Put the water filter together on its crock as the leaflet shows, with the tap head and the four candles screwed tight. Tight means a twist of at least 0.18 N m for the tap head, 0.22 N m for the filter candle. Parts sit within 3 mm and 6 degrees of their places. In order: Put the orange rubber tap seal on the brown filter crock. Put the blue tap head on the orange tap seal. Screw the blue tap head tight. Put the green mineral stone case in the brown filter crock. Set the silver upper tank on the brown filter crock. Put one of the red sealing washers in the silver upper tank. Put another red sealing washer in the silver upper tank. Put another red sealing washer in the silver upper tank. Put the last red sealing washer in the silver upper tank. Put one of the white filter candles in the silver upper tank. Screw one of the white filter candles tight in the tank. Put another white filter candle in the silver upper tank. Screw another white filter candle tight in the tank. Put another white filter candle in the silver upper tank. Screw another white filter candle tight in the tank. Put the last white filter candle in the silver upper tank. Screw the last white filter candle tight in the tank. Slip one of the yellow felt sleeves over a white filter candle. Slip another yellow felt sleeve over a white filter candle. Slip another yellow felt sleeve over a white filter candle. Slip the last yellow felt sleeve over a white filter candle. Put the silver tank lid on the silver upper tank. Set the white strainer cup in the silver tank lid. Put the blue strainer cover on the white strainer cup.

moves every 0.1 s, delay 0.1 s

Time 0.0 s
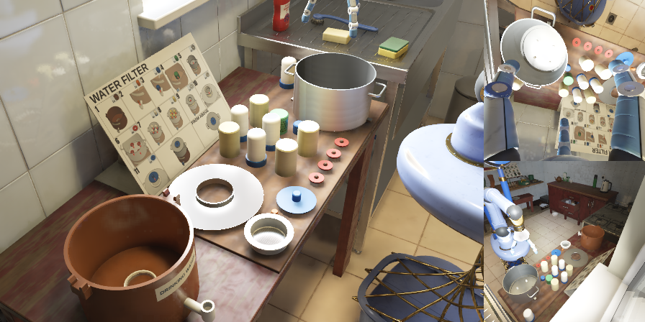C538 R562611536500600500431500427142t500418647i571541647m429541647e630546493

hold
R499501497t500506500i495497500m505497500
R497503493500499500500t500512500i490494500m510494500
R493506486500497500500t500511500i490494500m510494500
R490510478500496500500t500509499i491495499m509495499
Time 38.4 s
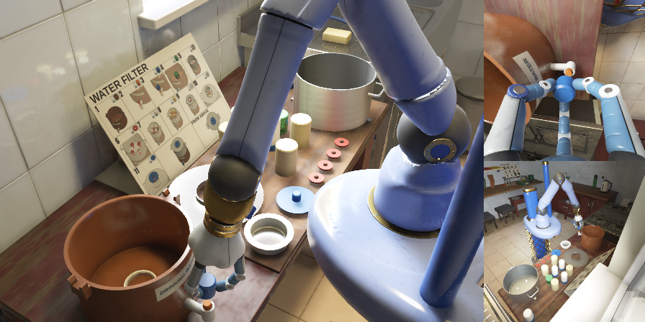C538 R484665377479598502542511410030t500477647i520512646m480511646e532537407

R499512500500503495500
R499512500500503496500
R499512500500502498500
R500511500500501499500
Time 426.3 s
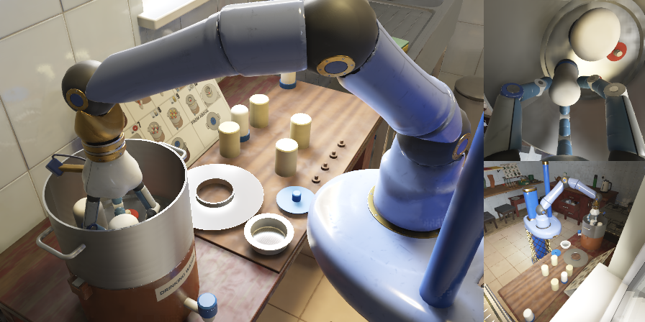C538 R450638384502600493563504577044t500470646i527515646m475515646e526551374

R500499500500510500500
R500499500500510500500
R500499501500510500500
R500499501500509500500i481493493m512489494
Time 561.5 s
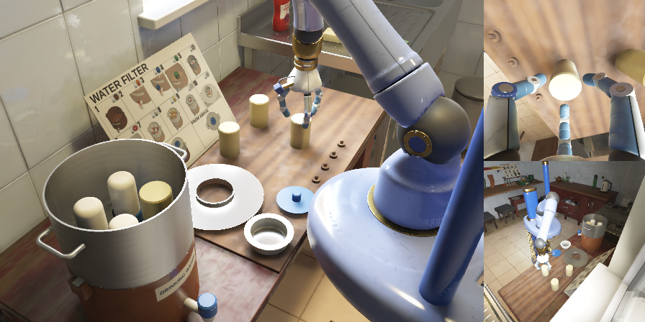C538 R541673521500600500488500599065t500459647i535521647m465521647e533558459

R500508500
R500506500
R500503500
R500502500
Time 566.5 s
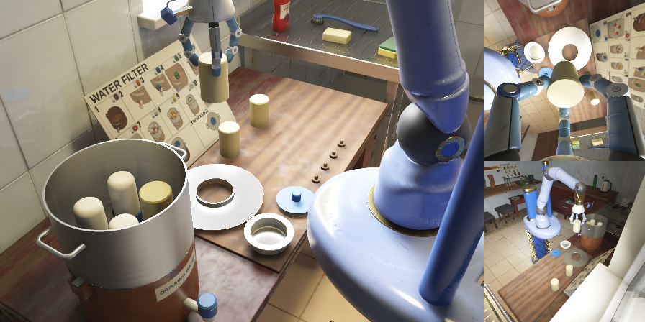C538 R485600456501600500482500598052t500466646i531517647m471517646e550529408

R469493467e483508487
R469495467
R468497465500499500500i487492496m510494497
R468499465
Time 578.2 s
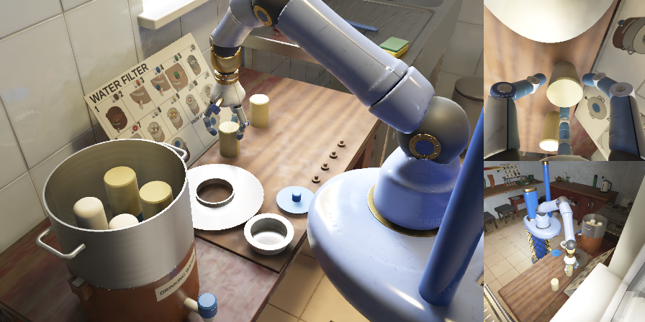C538 R491677511501600500434501575065t500459646i535520647m465521646e517568450

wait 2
Rt500505500i496497500m504497500
hold
Ri495497500m504497500
Rt500504500i495497500m504498500
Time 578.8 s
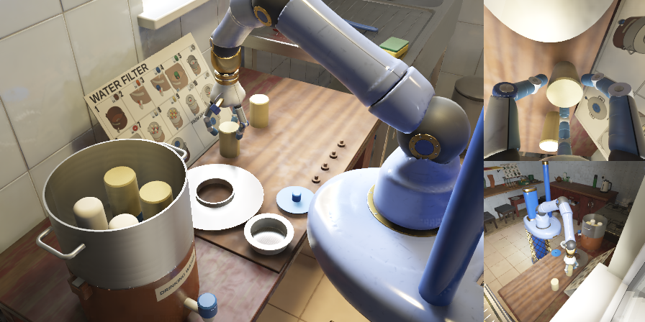C538 R491677511501600500434501575059t500463646i533519647m467519646e517568450

Rt500504500i495497500m504498500
Rt500501500i499499500m501500500
Rt500503499i494497498m505497498
Rt500507498i490494496m509495497
Rt500509497i487493495m512493496
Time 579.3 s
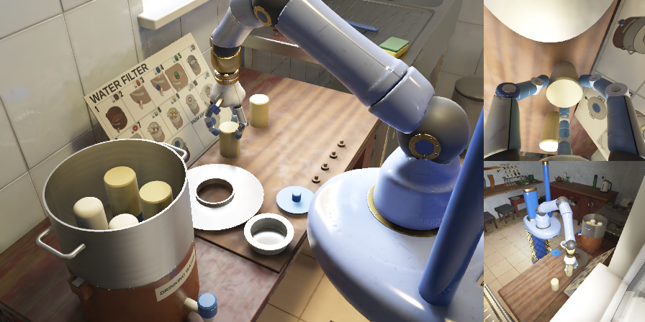C538 R491677511501600500434501575054t500465647i530517647m470517647e517568450

Ri488494496m511494497
Rt500508498i489494497
hold
hold
R500498500
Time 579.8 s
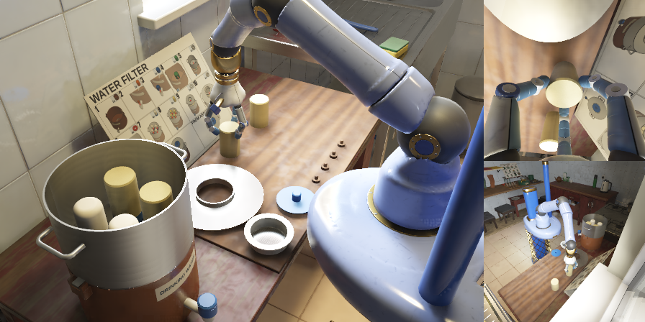C538 R491677511501600500434501575052t500466646i529517646m470517646e517568450

R500497500
R500495500
R500491501
R500482501
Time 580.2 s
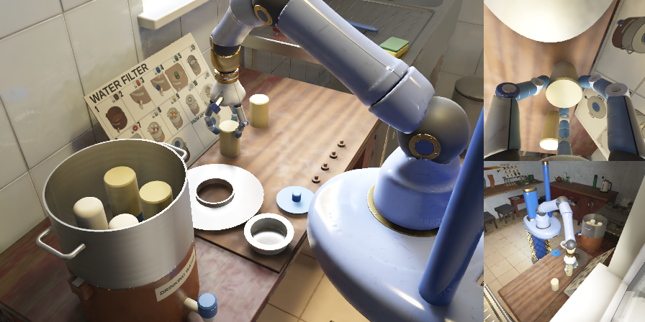C538 R491676511501600500434501575052t500465646i529517646m470517646e517568450

R500474501
R501469500
R501466500
R499464498500499500500
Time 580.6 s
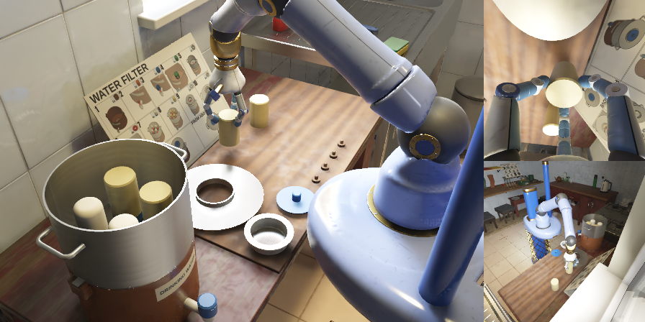C538 R491665512501600500434500575052t500465646i529517646m470517646e520562448

R497463495e505485488
R497461490499498500500
R497459484499497500500
R498460480500496500500i489493496m511495497
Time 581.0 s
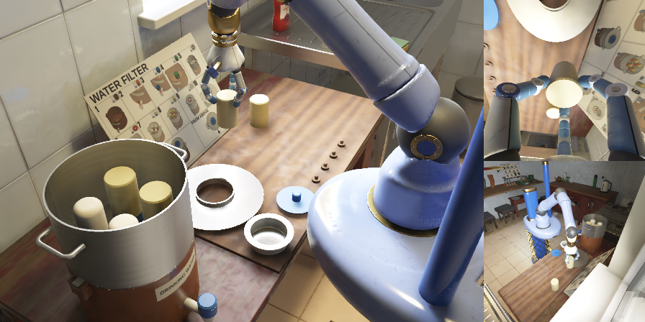C538 R490649509500600500432500574052t500465646i529517646m470517646e523554443

R497462478500496499500
R495462476499496499500
R495463475499496499500
R494464473499495500500
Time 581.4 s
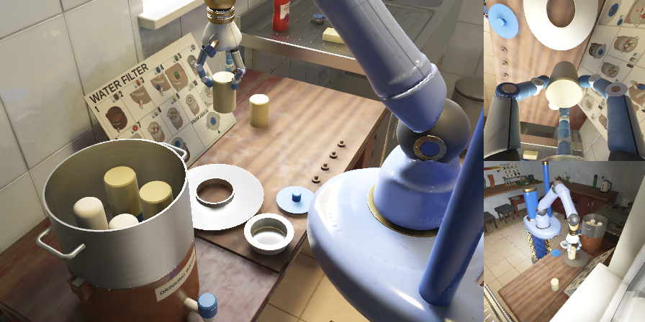C538 R489632500500600500428500570052t500465646i529517646m470517646e529545434

R493467471500495500500
R493471468500495499500
R492474465499495499500
R492477463499494500500
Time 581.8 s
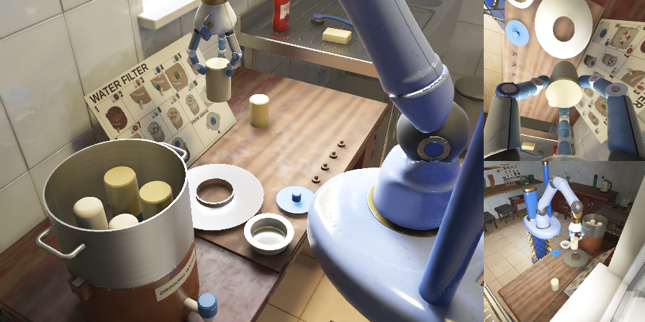C538 R486617487500600501423500564052t500465646i529516646m471517646e536537425

R494480461499494500500e514489479
R493482460499495500500
R491483458500495499500
R492483460500494499500
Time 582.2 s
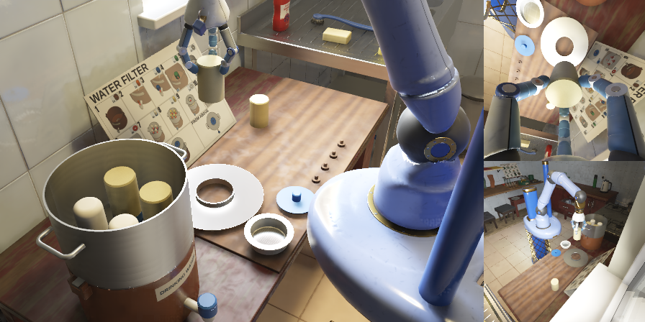C538 R483608470500600500418500557052t500465646i529516646m471517646e543532416

R492483459499494500500
R491485458499495500500
R488487458499495500500
R486490457499495499500
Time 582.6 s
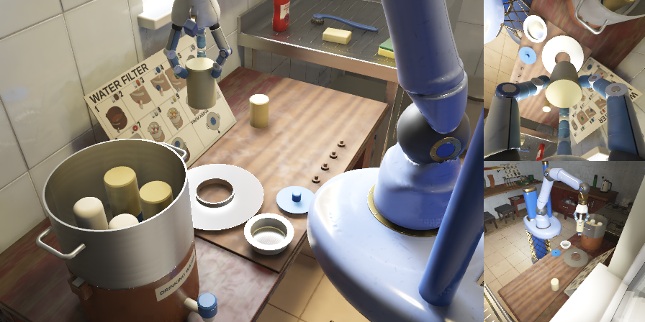C538 R480601452500600501414500550052t500465646i529516646m471517646e549529411

R486493457500495499500
R485496458500496500500
R482497459500496500500
R479499459500496500500
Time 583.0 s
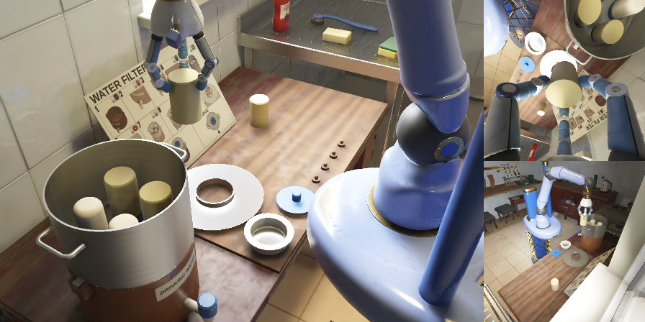C538 R474597433501600501410500544052t500465646i529516646m471517646e550529407

R477500459499497500500
R479501459499497500500
R481501461500496500500
R481501460500496500500
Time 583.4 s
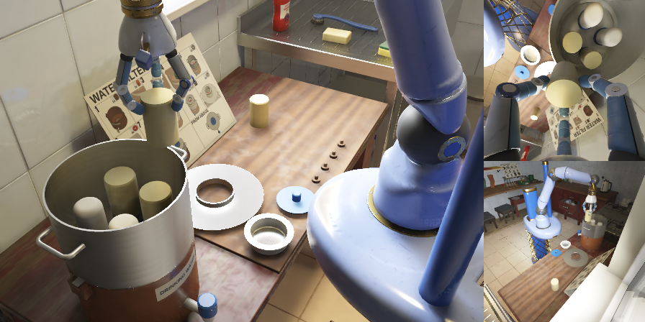C538 R465597415502600501408501539052t500465646i529516646m471517646e544531402

R481500461500497500500e484510484
R480501460500497500500e482512482
R480504459500496500500i490493497m510494497e482514484
R484511466500496501500e485513487
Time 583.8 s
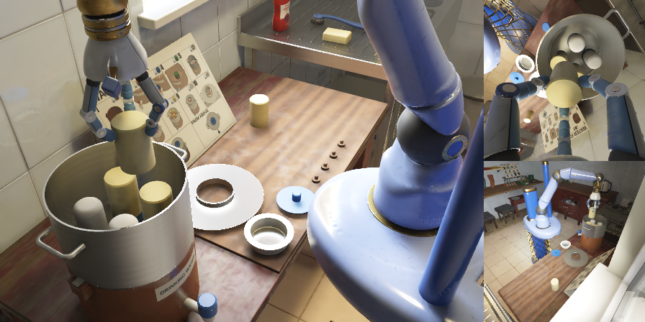C538 R456597397502600502406502534052t500465646i529516646m471517646e536536395

R489518473499497501500e490510489
R495522484499498500500e495505493
R500524492500498500500
R502521497
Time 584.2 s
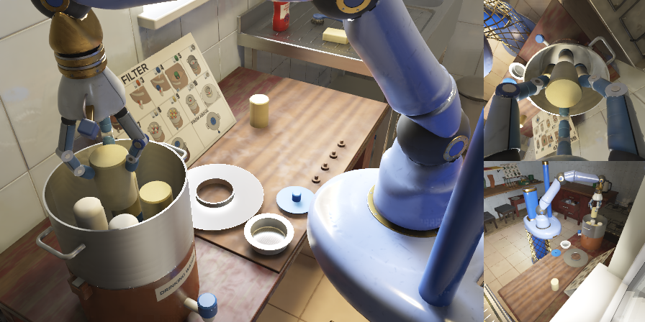C538 R451605385502600502405502530052t500465646i529516646m471516646e531541390

R501515499
R500511500
R500509500
R500505500
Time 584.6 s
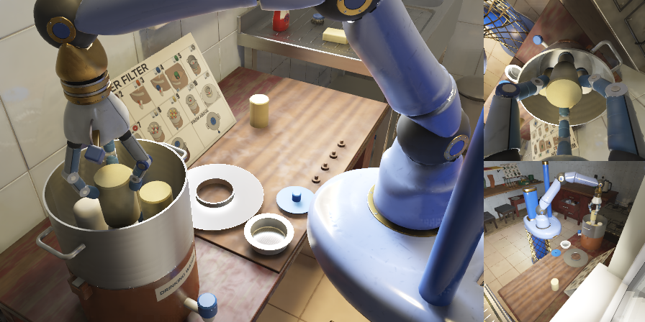C538 R452612384502600502404501529052t500465646i529516646m471516646e531541389

R500503501
R500501501
hold
hold
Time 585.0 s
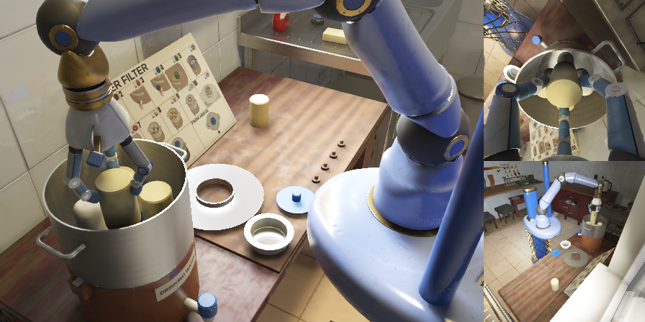C538 R451614384502600502404501529052t500465646i529516646m471516646e531541389

hold
R499500500
R499501500
R499502499
R499503499
R499505499
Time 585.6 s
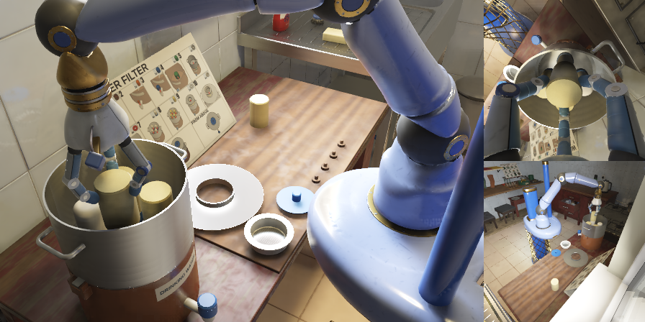C538 R451614384502600502404501529052t500465646i529516646m471516646e530541389

R500507500
R500508500
R500508500
R500510500
